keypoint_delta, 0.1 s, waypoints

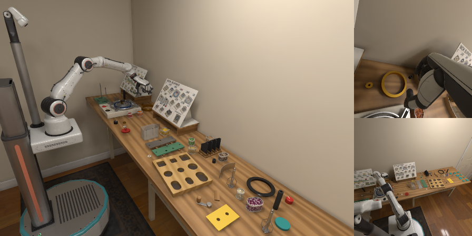R -280 591 1806, 8 100 0, 99 -8 9, 37, tips 23 27 159, 23 108 159, 8 63 110, -14 57 95, -30 55 85. Base. Camera 748, 2 41 91, 100 -5 0

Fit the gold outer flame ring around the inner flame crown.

R500500500447505494552497505t500465514i501538502m497534540r497512534l501498517 B500500500
